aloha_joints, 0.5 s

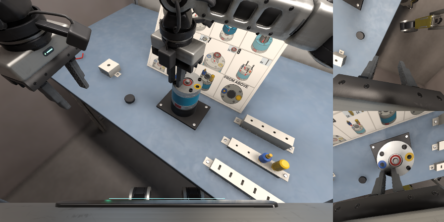R joints 83 18 -79 101 -96 102 121, 401 -25 143, 1 -3 -100, -63 -77 1, 16. L joints 106 59 -92 132 -75 94 -38, 313 199 195, 0 0 -100, -93 36 0, 50. Torso joints 380. Base. Head 0 57. Camera 110 0 440, 54 0 -84, 0 -100 0
[1.853, 1.038, -1.598, 2.309, -1.318, 1.633, -0.664, 0.46, 1.448, 0.321, -1.373, 1.764, -1.674, 1.772, 2.106, 0.14, 0.380, 0.000, 0.000, 0.000, 0.000, 1.000]

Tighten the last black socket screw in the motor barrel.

[1.853, 1.038, -1.598, 2.309, -1.318, 1.633, -0.664, 0.46, 1.461, 0.335, -1.387, 1.779, -1.670, 1.743, 1.502, 0.14, 0.380, 0.000, 0.000, 0.000, 0.000, 0.998]
